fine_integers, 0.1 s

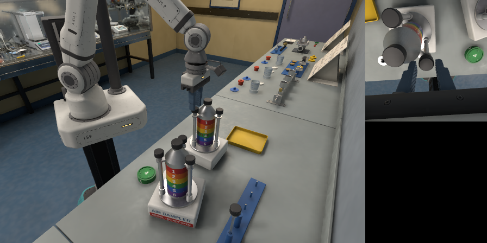R 365 317 253, 0 0 -100, 43 -90 0, 30. Base. Camera 895 -47 613, -72 42 -56, 51 86 0
36513,31654,25295,-30640,-6865,-7,2972,0,0,0

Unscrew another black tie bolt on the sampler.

36518,31661,25376,-31347,1847,-13,2972,18,1,0
